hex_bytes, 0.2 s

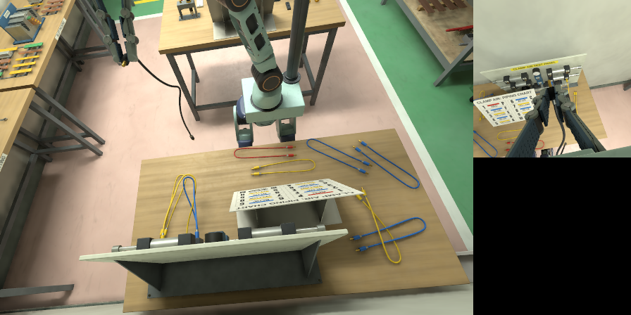R -243 263 372, 1 74 -68, -99 -10 -12, 13. Base. Camera 967, -10 89 45, 99 11 0

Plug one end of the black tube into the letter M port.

800800800800800800FF1800800800
